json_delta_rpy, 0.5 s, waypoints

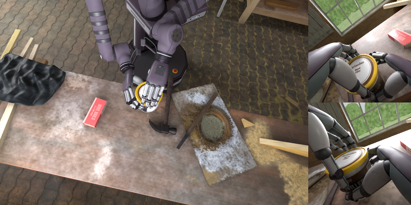R 543 -492 40, 84 35 -41, 46 -86 21, 97, tips 16 -10 140, 22 104 140, 4 100 141, -13 95 136, -27 99 121. L 541 -492 90, 7 -19 -98, -67 72 -18, 114, tips 15 17 140, 21 -112 139, 4 -112 140, -13 -111 136, -28 -106 121. Camera 821 -729 757, -30 31 -90, 55 83 10

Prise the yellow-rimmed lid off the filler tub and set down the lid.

{"right": {"position": {"x": -0.1, "y": 0.0, "z": -0.1}, "rotation": {"roll": -0.1, "pitch": -0.1, "yaw": 0.0}, "grip": 0.71, "thumb": {"thumb_x": -0.9, "thumb_y": 29.0, "thumb_z": 1.0}, "index": {"index_x": -0.4, "index_y": -20.0, "index_z": 1.0}, "middle": {"middle_x": -0.8, "middle_y": -9.2, "middle_z": 0.0}, "ring": {"ring_x": 0.1, "ring_y": -0.8, "ring_z": 0.0}}, "left": {"position": {"x": 0.6, "y": 0.0, "z": 13.3}, "rotation": {"roll": 0.0, "pitch": -0.2, "yaw": 0.0}, "grip": 0.86, "thumb": {"thumb_x": -1.6, "thumb_y": -27.9, "thumb_z": 4.9}, "index": {"index_x": -1.6, "index_y": 15.5, "index_z": 2.8}, "middle": {"middle_x": 0.9, "middle_y": 16.8, "middle_z": 1.0}, "ring": {"ring_x": 1.1, "ring_y": 5.5, "ring_z": 0.9}, "little": {"little_x": -0.2, "little_y": -1.5, "little_z": -0.4}}}
